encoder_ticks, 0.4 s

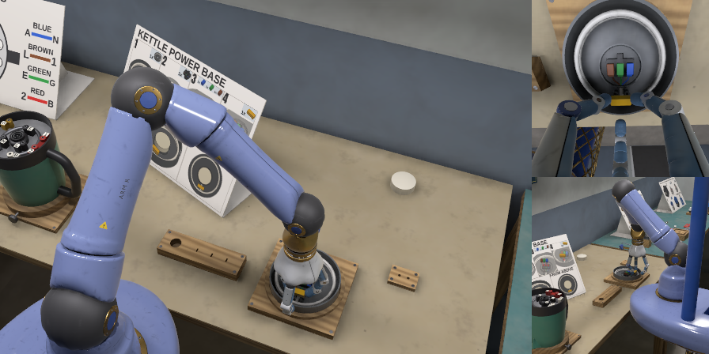R joints -11 44 -59 121 55 47 33, 372 -230 61, 0 0 -100, -44 -90 0, 38, tips 0 -24 147, 22 12 147, -28 17 147. Torso joints 528. Base. Camera -231 -458 1117, 60 30 -74, 45 -89 1
1922,2551,1375,3428,2670,2585,2426,38,0,-24,147,22,12,147,-28,17,147,528,0,0,2048

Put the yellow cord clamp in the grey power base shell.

1925,2553,1379,3429,2673,2582,2424,23,0,-19,146,18,7,145,-29,17,147,528,0,0,2048
